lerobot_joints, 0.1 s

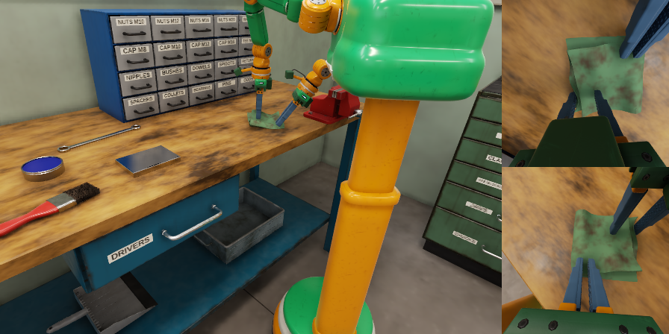R joints 62 -20 -110 71 -123 40 17, 236 231 900, 2 55 -83, 100 -3 0, 8. L joints -61 135 3 107 97 -22 -47, 310 305 904, 5 1 -100, -100 -2 -5, 33. Torso joints 900. Camera -830 361 1293, 88 -3 -48, -1 -100 4
{"right_j1.pos": 61.8, "right_j2.pos": -19.8, "right_j3.pos": -110.5, "right_j4.pos": 71.4, "right_j5.pos": -122.6, "right_j6.pos": 40.2, "right_j7.pos": 16.7, "right_grip.pos": 11, "left_j1.pos": -60.5, "left_j2.pos": 135.0, "left_j3.pos": 3.2, "left_j4.pos": 106.9, "left_j5.pos": 96.7, "left_j6.pos": -22.1, "left_j7.pos": -47.0, "left_grip.pos": 41, "t1.pos": 900.0}

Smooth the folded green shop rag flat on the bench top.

{"right_j1.pos": 61.6, "right_j2.pos": -20.1, "right_j3.pos": -110.7, "right_j4.pos": 70.7, "right_j5.pos": -122.5, "right_j6.pos": 40.1, "right_j7.pos": 16.4, "right_grip.pos": 12, "left_j1.pos": -60.3, "left_j2.pos": 133.4, "left_j3.pos": 3.9, "left_j4.pos": 107.4, "left_j5.pos": 91.7, "left_j6.pos": -21.9, "left_j7.pos": -43.4, "left_grip.pos": 52, "t1.pos": 900.2}
